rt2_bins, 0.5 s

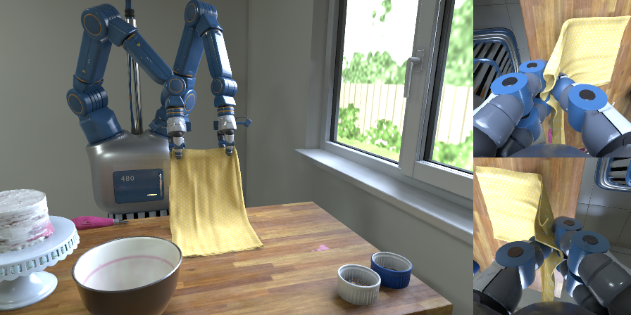R 345 135 224, 28 0 -96, -96 0 -28, 0, tips 0 -7 117, 17 8 120, -15 10 121. L 343 309 226, 27 0 -96, 96 0 27, 0, tips 0 7 117, 16 -9 120, -16 -9 120. Camera 1453 34 469, -94 26 -23, 26 96 1

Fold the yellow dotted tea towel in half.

0 166 126 123 128 132 128 255 128 128 128 128 128 128 128 128 128 167 126 123 128 131 128 254 128 128 128 128 128 128 128 128 128
